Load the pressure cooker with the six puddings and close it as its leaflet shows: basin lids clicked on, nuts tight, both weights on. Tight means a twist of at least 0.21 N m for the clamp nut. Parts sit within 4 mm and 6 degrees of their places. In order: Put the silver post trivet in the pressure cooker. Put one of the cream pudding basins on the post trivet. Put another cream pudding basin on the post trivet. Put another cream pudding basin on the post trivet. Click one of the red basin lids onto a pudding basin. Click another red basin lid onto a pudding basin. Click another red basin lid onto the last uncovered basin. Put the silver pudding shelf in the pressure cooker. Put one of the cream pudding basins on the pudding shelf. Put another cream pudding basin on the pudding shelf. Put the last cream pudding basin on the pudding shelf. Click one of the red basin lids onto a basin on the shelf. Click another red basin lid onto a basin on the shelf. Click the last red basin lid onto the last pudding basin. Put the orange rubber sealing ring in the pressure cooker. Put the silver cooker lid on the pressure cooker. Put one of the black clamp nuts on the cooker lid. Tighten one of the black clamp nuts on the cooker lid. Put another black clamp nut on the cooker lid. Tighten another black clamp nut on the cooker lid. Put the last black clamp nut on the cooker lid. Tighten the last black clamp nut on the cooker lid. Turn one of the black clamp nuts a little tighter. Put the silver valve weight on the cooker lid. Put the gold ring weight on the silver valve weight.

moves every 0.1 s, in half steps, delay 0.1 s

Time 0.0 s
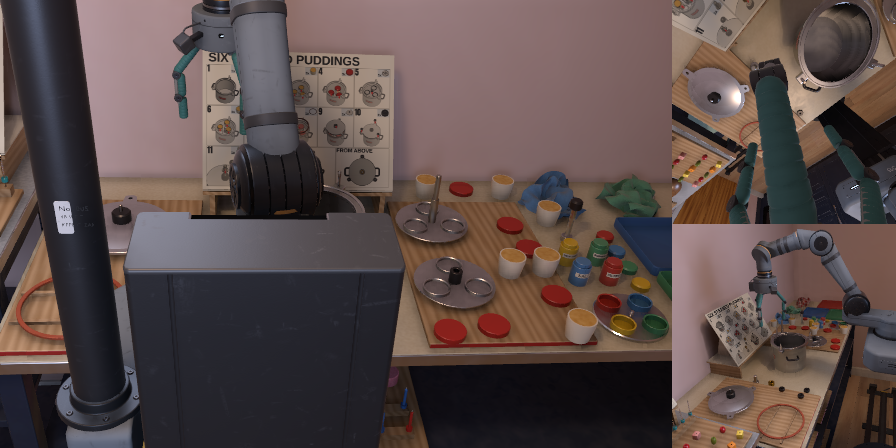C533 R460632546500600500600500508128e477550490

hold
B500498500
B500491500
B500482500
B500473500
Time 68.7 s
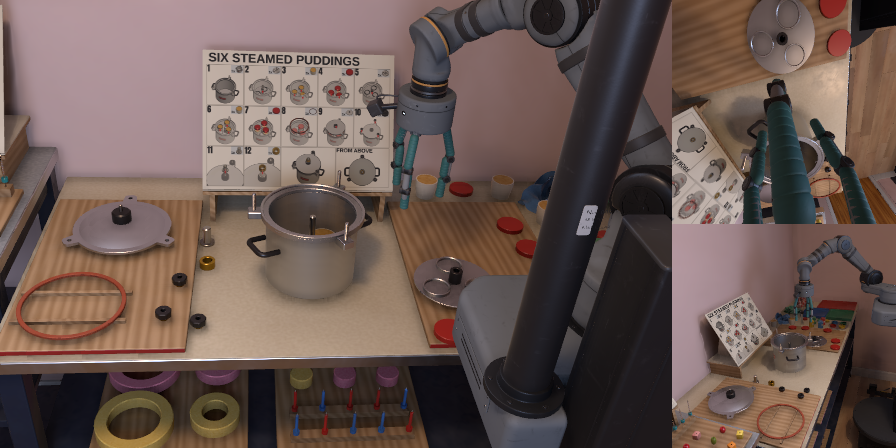C533 R551661537500600501556500417085e585562497

R589538494500502500500
R592538493500502500500
R593538491
R591538490500502500500e551508496
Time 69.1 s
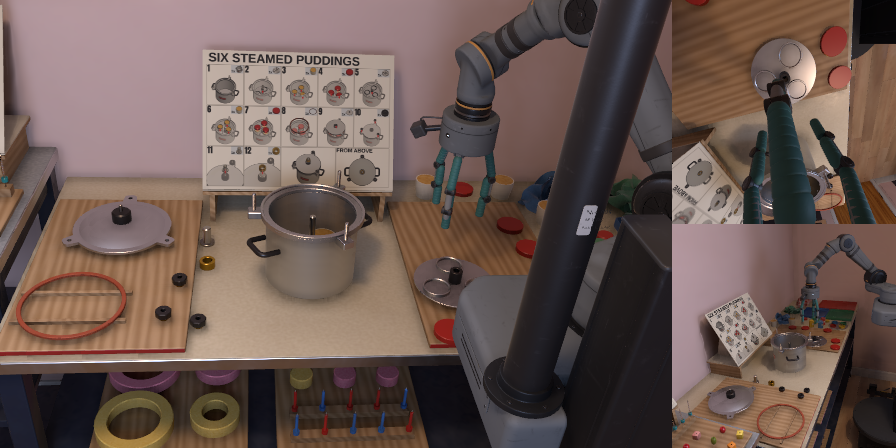C533 R572669535500600500555500416085e597561495

R588538491
R589538494500502500500
R588538496
R588540496498502499500
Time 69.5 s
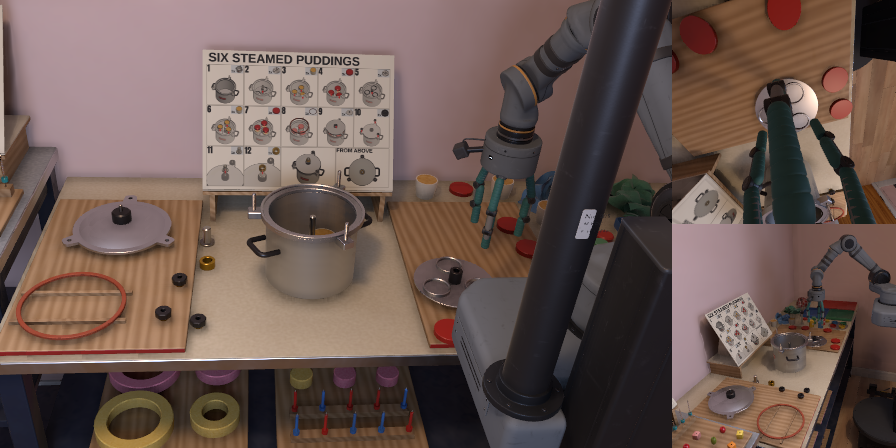C533 R591678533500600501554501416085e608562494

R587540495498504499500
R586538492
R584536491
R577534492501502498500e546522502
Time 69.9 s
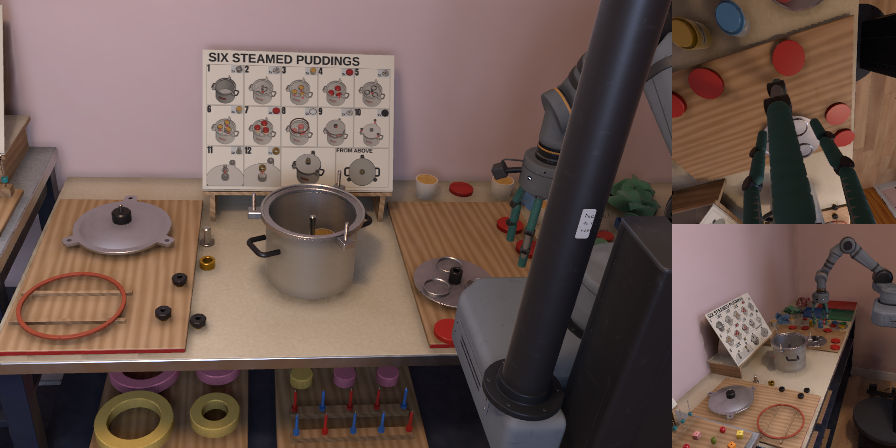C533 R611687531500600500552500415085e619565497

R564536495
R542540496
R518544500
R504538502
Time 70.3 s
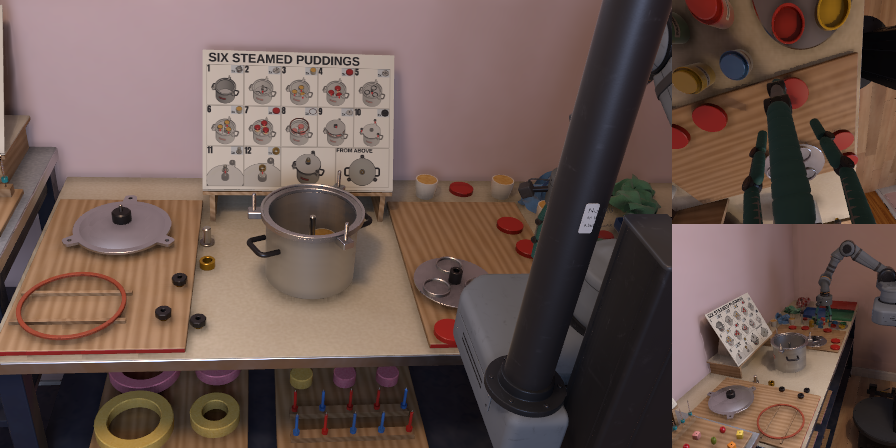C533 R623695530500600500552500414085e627571498

R500528500
R500514500
hold
hold
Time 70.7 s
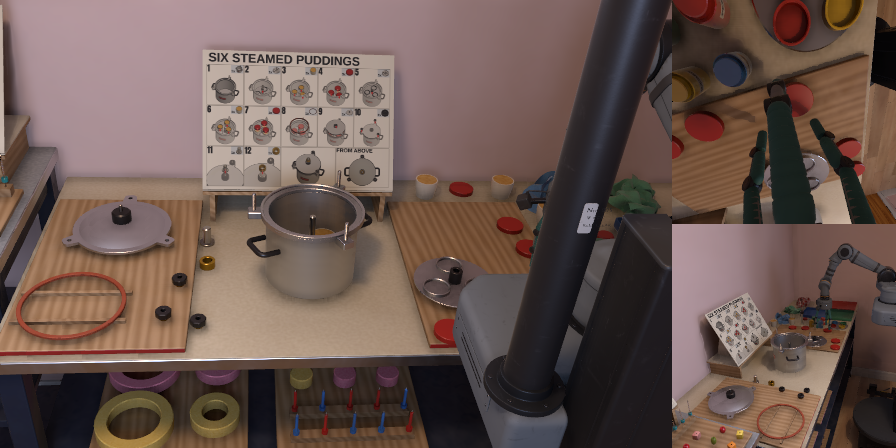C533 R623700530500600500552500414085e627575501

hold
R498510499500500500495
R496520500
R496520500
R497516501
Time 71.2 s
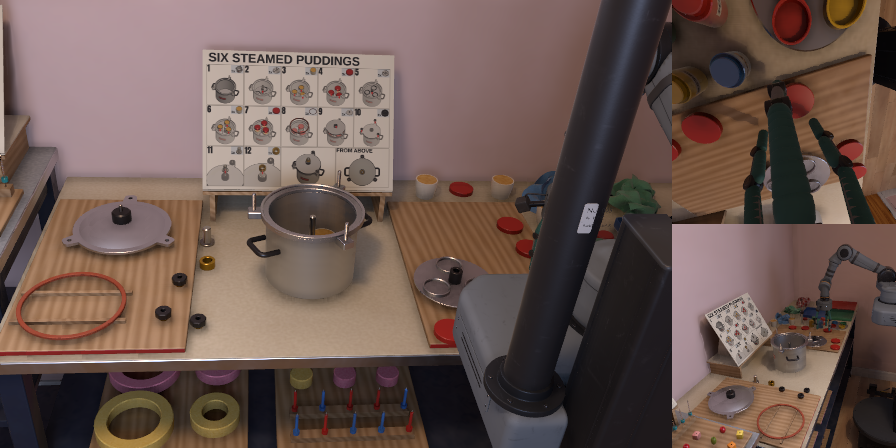C533 R622703530500600500552499414080e626577502

R498510499
hold
hold
hold
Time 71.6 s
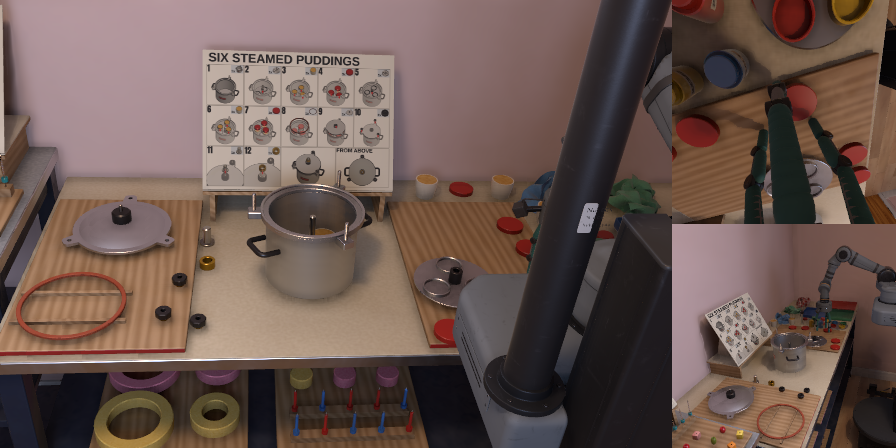C533 R622705530500600500552500414080e626579503

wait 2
R499502502
R499506502
hold
R502504501
R502504501
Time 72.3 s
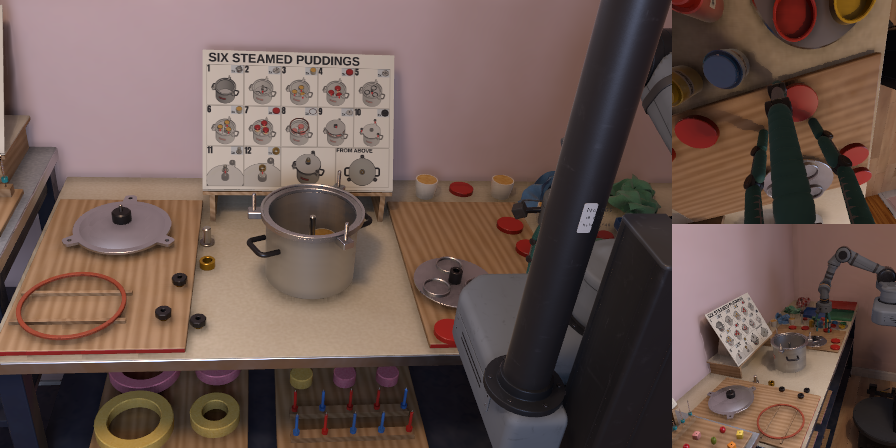C533 R622706530500600500552500414080e626579503

R500504500
R500504500
R500506500
R500506500
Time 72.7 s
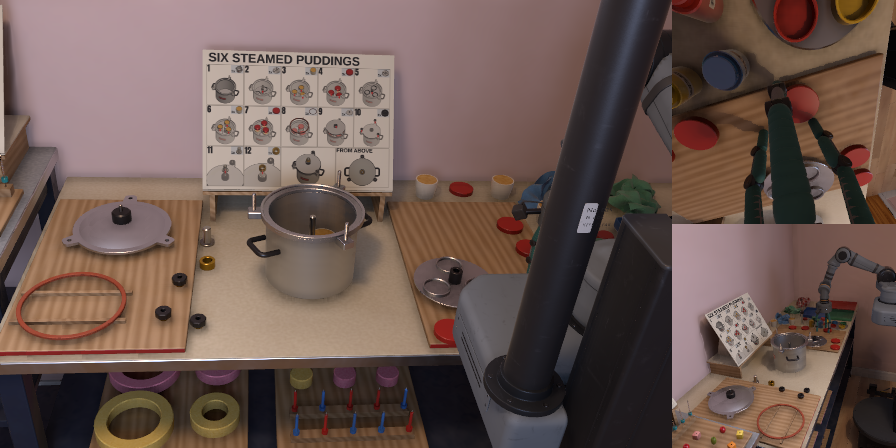C533 R622707530500600500552500414080e626580504

R500504500
R500506500
R500500500
hold
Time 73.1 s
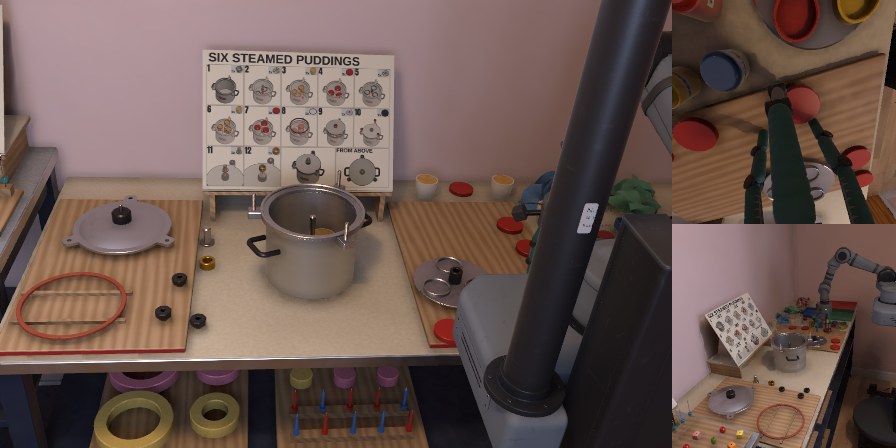C533 R622707530500600500552500414080e626581504

hold
hold
hold
hold
R502500496
